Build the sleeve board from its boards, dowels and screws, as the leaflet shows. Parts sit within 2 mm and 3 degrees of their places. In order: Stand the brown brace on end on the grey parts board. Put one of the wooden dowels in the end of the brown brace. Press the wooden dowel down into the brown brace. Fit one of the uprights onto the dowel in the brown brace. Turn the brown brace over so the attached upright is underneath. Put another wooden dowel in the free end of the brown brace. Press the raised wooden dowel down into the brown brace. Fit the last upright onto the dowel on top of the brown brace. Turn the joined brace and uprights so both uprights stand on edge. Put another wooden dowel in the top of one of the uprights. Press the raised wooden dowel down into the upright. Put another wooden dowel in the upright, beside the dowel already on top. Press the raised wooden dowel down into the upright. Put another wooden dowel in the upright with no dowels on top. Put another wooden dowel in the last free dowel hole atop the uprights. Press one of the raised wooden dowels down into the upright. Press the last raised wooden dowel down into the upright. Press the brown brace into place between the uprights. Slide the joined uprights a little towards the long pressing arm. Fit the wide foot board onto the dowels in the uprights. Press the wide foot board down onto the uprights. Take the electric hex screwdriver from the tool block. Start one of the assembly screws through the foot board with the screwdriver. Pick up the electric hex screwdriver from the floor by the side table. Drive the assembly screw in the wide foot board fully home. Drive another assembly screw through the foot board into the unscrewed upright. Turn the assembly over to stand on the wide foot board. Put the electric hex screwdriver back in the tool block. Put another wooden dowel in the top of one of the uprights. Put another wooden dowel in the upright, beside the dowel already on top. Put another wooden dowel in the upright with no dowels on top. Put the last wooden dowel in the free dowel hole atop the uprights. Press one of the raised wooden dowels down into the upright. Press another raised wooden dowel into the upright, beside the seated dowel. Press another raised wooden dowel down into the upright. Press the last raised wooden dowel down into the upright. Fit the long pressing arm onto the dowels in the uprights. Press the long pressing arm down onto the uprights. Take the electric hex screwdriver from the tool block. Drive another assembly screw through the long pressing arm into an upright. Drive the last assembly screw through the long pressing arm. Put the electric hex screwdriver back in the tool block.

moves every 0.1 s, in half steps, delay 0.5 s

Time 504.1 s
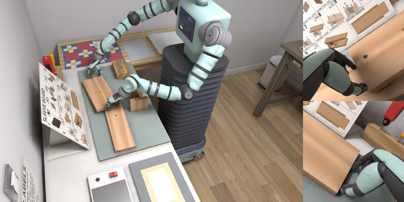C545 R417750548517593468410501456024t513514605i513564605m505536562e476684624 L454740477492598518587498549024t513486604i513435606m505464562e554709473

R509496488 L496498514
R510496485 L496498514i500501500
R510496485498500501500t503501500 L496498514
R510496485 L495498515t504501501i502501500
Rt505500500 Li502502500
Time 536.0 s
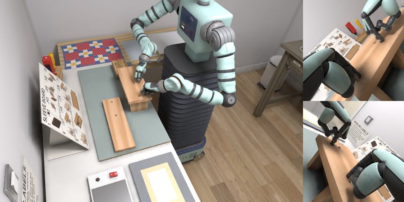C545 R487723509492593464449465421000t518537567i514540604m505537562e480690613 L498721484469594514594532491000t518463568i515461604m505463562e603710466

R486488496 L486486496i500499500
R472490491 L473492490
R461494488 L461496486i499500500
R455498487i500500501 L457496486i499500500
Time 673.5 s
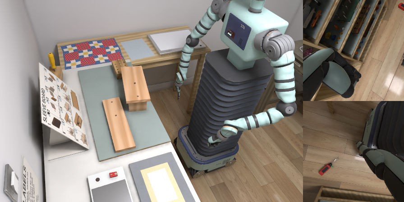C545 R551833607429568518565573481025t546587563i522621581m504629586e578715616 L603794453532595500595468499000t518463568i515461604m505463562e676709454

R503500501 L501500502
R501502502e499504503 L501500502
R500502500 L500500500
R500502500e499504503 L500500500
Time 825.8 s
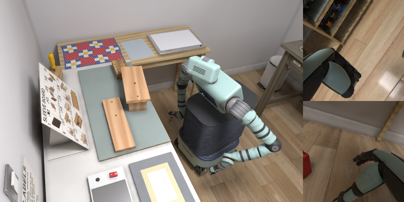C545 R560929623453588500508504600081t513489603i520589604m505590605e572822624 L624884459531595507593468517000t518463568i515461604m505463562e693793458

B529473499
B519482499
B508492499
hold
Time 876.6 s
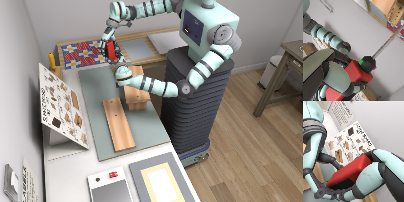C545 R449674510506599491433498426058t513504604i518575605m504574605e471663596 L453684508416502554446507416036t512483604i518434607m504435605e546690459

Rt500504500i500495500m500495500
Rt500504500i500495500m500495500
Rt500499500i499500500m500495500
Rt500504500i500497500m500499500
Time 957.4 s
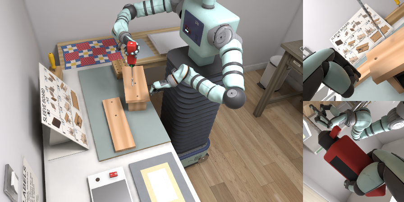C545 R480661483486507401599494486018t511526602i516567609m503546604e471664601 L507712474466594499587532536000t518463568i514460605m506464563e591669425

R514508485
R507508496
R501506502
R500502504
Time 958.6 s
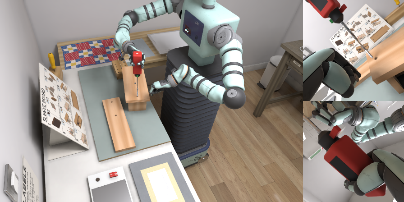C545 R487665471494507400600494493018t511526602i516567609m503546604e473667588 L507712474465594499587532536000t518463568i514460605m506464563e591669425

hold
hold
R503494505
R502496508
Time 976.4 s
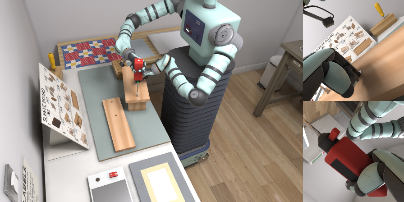C545 R488677472496510401600495496016t508527601i515568608m502544601e475672588 L487721508463593499586535536000t518463568i515458605m506464563e560695450

hold
R492516498 Li500510496
R492516498 Li501511495
Li501510496
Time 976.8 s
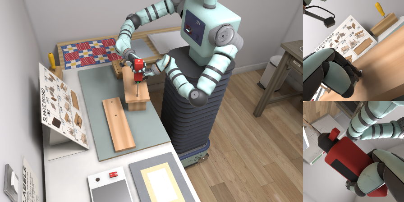C545 R489677472497510401600495496016t508527601i515568608m502544601e475672588 L487721508463593499586535536000t518463568i516459605m506464563e560695450

R492516498
Ri501478497m502491496 Li502511495
R492516498
R489516502
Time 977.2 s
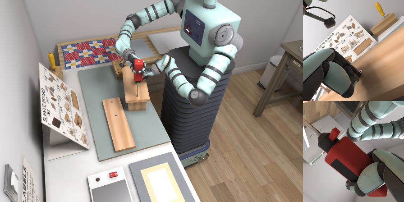C545 R488678472497510401600495496016t508527601i515568608m502544601e475673588 L487721508463593499586535536000t518463568i514459605m506464563e560695450

hold
R491516501 Li498510495
L497532506
R491516501
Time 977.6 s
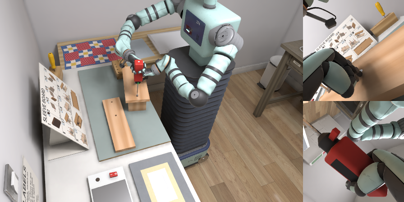C545 R489678471497510401600495497016t508527601i515568608m501544601e475673588 L487721507463593499586535537000t518463568i519461605m506464563e561695450

Li502511495
R491516493
R491516493 Li502511495
R491516496 Li500511495
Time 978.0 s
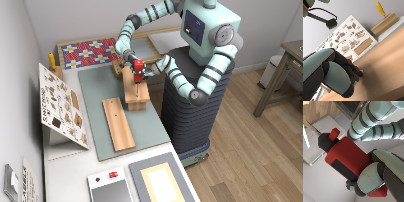C545 R489679472497510401600495497017t508527601i515568608m501544602e476673588 L487721508463593500586535536000t518463568i515459605m506464563e560695450

R491516501 Li499512495
R491516501 Li500512495
L498530497
Li502510496
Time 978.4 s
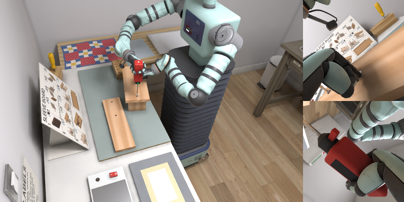C545 R489680471497510401600495497017t508527601i515568608m502544602e476674587 L487721507463593499586535537000t518463568i518460605m506464563e560695450

hold
hold
hold
hold
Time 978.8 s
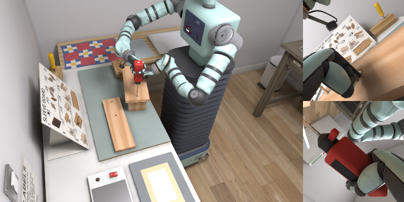C545 R488680472498510400600495497016t508527601i515568608m502544602e476674587 L487721508463593499587535536000t518463568i515461604m506464563e560695450

R493516495
R493520495
R493522495
R491522496 Li502509496
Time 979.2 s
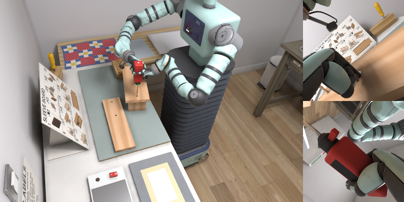C545 R488680472499510400600495498016t508527601i515569608m502544601e476674587 L487721508463593499587535536000t518463568i515461604m506464563e560695450

L498530497
R490522494
hold
hold
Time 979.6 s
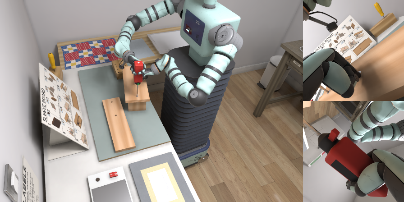C545 R489680472499510400600495498016t507527601i515569608m501544602e476674587 L487721508463593499587535536000t518463568i515460604m506464563e560695450

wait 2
R490520494
Li501508496
hold
Li501507496
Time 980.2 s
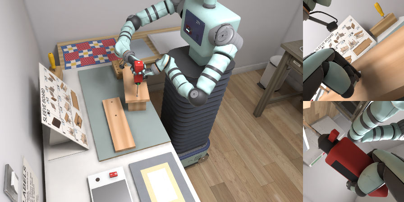C545 R489680472498510401600495498016t507528601i515569608m501544602e476674587 L487721508463593499587535536000t518463568i515461604m506464563e560695450

hold
R490520494 Li500507497
Li502510496
R490516494 Li502511496
R490512494 L495532496
R490506494
R490500494
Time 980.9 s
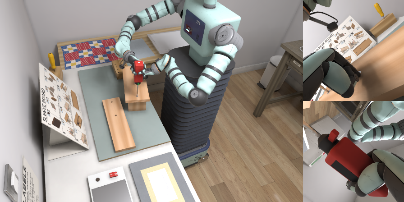C545 R489680472498510401600495498016t507528601i515569608m501544602e476674587 L487721509463593499586535536000t518463568i514458605m506464563e560695450

R493496495 Li502510495
R495490496
R496482498 Li502509496
R499478498 L502530499i501508497
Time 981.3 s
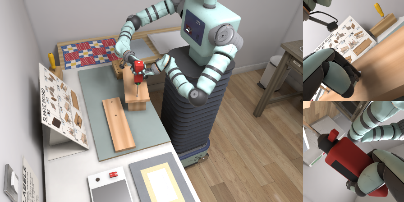C545 R489680472498510401600495498016t508528601i515569608m502544601e476674587 L487721508463593499586535536000t518463568i514459605m506464563e560695450

R501478497
R502478496 L507528491
R503482494 Li500505498
R500494496 Li500505498
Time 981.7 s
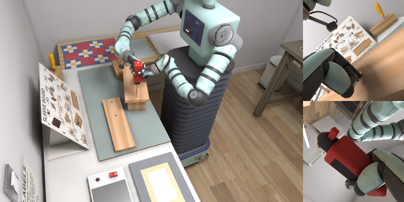C545 R488679472497509400600495497016t510527601i517568609m502543601e476674588 L486721508463593499587534536000t518463568i515462603m506464563e560695451

L502528499i501507497
hold
R502498499 L501530497i501507497
Li500506497
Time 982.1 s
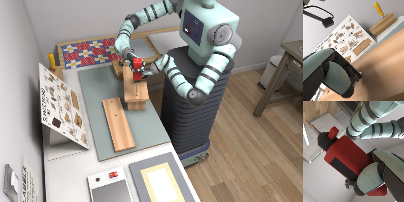C545 R488675472495508400600495494016t511528601i517568609m502543602e475672589 L486721508464593500587534536000t518463568i515462604m506464563e560695450

L501530497
R497500499
Li501507497
R495502496
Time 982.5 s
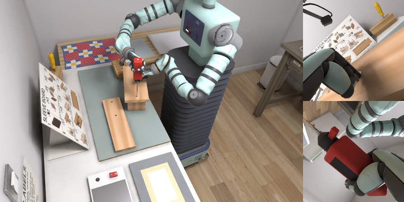C545 R487675472494508400600495494016t511528601i517568609m502543602e475672589 L486721508464593499587534536000t518463568i515461604m506464563e560695450

R494502494
Li501508497
Li501507497
R497500499 Li500506497
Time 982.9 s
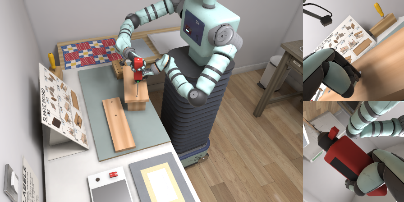C545 R488675472494508401600495494016t511528601i517568609m502543602e475672589 L486721508463593499587534536000t518463568i514461604m506464563e560695450

Li500507497
L499502498500500500500
L499512498501500497500i500505498
L501516497500500496500
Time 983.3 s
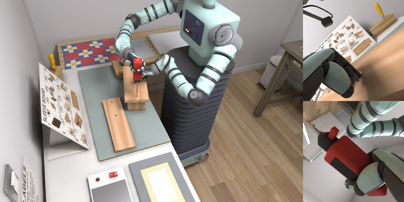C545 R487675471494508400600495494016t511528601i517568609m502543602e475672588 L486721508464593499587534536000t518463568i515461604m506464563e560695450

L507506500i499502499
L507492496i499502499
L514478487i499502499e505490488
L526470480i499499500
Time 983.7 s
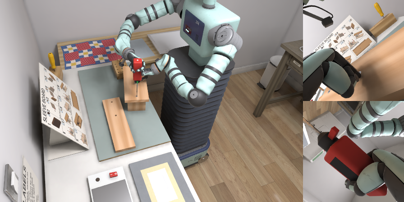C545 R487676471494508401600495494016t511528601i517568609m502543602e475672588 L486721508463593499587535536000t518463568i515464603m506464563e560695450

L536478474501500497500i499497501
L541488471i499495502
L542492469i499497501e536484467
L541494467499498498500i500498501
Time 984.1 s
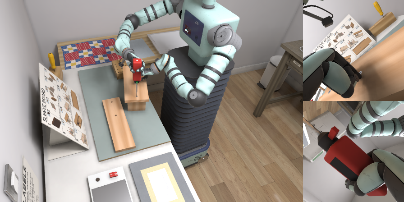C545 R486676471494508401600495494016t511528601i517568609m502543602e475672588 L487720507465594499587533536000t518463568i515465603m506464563e561695449

L538496466
R501496502 L534500464499500498500e540472465
L531502461
Rt509537478i500477497 L528502460
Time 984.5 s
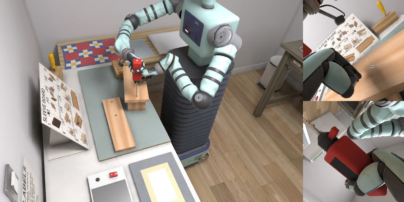C545 R487676471494508401600495494016t511528601i517568609m502543602e475672588 L496716500466594500588531536000t518463568i515461604m506464563e569692443

L525502460
L523502461e537460472
L517502467
L513502474
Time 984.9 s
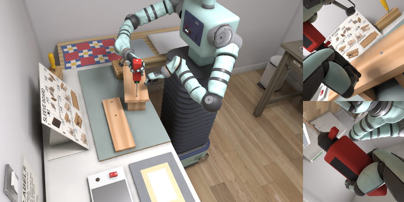C545 R486676471494508401600495494016t511528601i517568609m502543602e475672588 L503716491467595499588531536000t518463568i515460605m506464563e578687435

L509500483
L507498491
hold
hold
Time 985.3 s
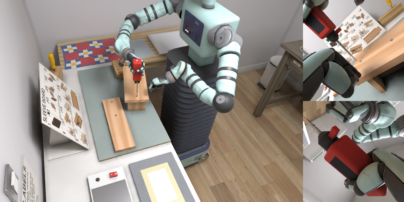C545 R487676471494508401600495494016t512527601i517569608m502543601e475672588 L508717482467595499588531536000t518463568i515460605m506464563e587679429

hold
hold
L502498503
L500498504
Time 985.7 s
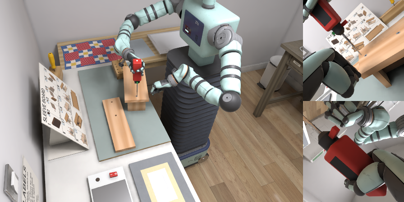C545 R487676471494508401600495494016t512527601i517569608m502543601e475672588 L509717480468595499588530536000t518463568i515460605m506464563e590676428

L500498504
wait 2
Li499499500
Lt499500509i499490502m499500505
Lt498510528i499473504m499493523
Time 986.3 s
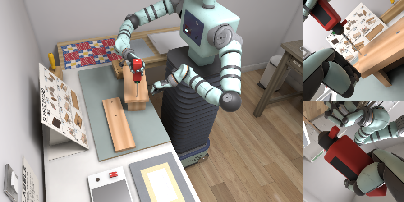C545 R487676471494508401600495494016t512527601i517569608m502543601e475672588 L509717480468595499588530536000t518463568i515460605m506464563e590677428

Lt496532536i501461502m498471538
Lt496543527i503460498m499450535
Lt497539511i503472495m500454520
Lt498524500m499474505
Li502491497m500488500
Lt500504499
Lt500495501i501499500m500502500
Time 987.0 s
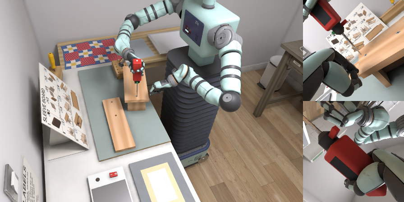C545 R487676471494508401600495494016t512527601i517569608m502543601e475672588 L509717480468595499588530536024t515478599i514433608m504451593e590677428

R499492505 L503496505498502501500t500489501i500505500m500510500
R495488507 L502496508498504504500t500485501i500510500m500512500
R488480512 L502496511496510505500t500488500m500512500
R481474518500502500500 L504494514492516507500t500496500i500509499m500505500
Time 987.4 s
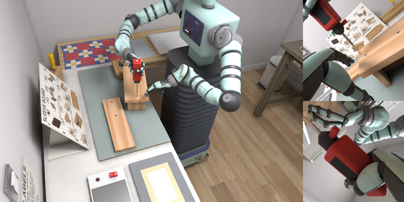C545 R487676471494508401600495494016t512527601i517569609m502543601e475672588 L509717480468595499588530536081t512510603i517415605m504413605e590677428

R468474528500508500500 L504492519490520511500t500496500i500503500m500505500
R458478536502512499500 L505494525489526513500i500504500m500504500
R454484543502518499500 L506492526489528516500t500489500i500503501m500503500
R454488548502522499500 L506492526486528515500t500499500i500501500m500501500e503486494
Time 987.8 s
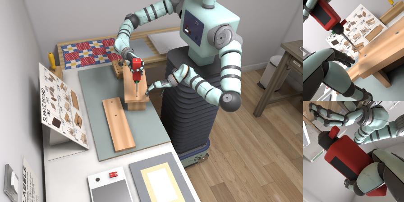C545 R486675471494508401600495494016t512527601i517569609m502543601e474671589 L509717481466594499588532534064t513498605i517422606m504422605e590677428

R454492548502524499500 L507494528484526516500t500492500i500505500m500503500
R453492546502524499500t506537478i500477497m502492496 L509498527481524518500t500503500i500500499m500501500
R453494546502524499500 L511500526479522519500t500503500
R453498546502524499500 L510500524479520519500m500499500
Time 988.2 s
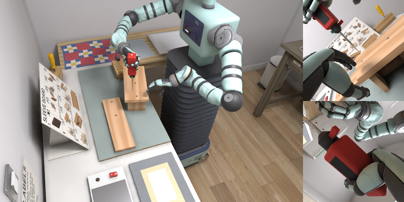C545 R477670477487509401599494486016t512527601i517569609m502543601e472668598 L510716485458591498590542515053t513493605i517428606m504428605e592675427

R453498546502524499500 L508500525479520519500
R453496546502526499500 L506500526478520518500e490508503
R453496546502526499500 L505502525476516519500
R455498545502524499500 L504504523474514520500
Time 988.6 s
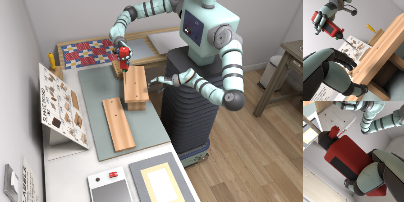C545 R465669488469510405595494468016t512527601i517569609m502543601e471666610 L512716491446584495584554491046t513489605i517431605m504430605e593676427

R455496545502524499500 L506506522472514519500
R452496544502524499500 L505508520472512519500e483512507
R452496544502524499500 L503508521473512518500
R451498543503526501500 L501508522472512516500
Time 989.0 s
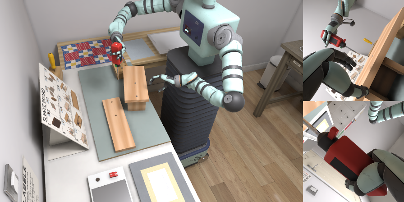C545 R454670498451512413587494450016t511527601i517569609m502543601e472664620 L513716496433574491572562469050t513492605i518430605m504429605e592678428

R450498541502526499500 L501510522471510517500
R451494538500526500500 L499512519470510515500
R450494537500526500500 L500516516470508515500
R448496538502524499500 L500518516470508515500
